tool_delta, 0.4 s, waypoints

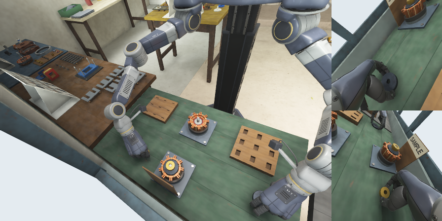R -202 624 277, 0 100 1, 54 0 -84, 16, tips 15 24 124, 15 67 125, 6 44 67, -10 41 60, -21 40 54. L 226 627 79, 0 100 0, 84 0 54, 52, tips 15 -14 125, 24 -81 125, 6 -81 125, -10 -42 57, -22 -41 52. Base. Camera 1441, -13 77 63, 99 17 0

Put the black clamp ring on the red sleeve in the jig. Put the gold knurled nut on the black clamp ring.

R501500499500500500485t500508498i500492498m500501496r499502496l500501497 L500500498500500500485t501491499i500504500m500505499r500499498l500500499 B500500500
